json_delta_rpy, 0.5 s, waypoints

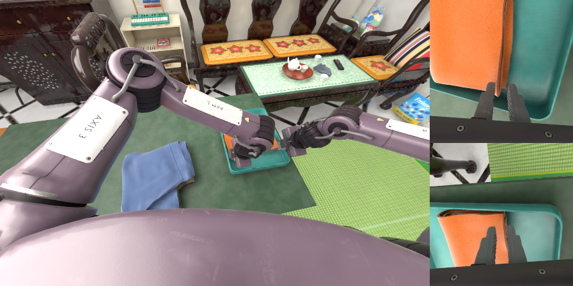R 466 -281 825, 36 8 -93, -91 -20 -37, 14. L 416 -81 810, 32 7 -94, -92 -20 -33, 17. Base. Head 2 58. Camera 124 -1 1373, 53 2 -85, 4 -100 0

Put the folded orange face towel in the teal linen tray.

{"right": {"position": {"x": 9.1, "y": 1.4, "z": 13.3}, "rotation": {"roll": -3.3, "pitch": 13.5, "yaw": -0.5}}, "left": {"position": {"x": 11.7, "y": 6.5, "z": 22.6}, "rotation": {"roll": -2.6, "pitch": 11.7, "yaw": -0.4}}, "base": {"forward": -0.1, "left": 0.2, "turn_left": 0.0}, "head": {"pan": 0.1, "tilt": 0.0}}
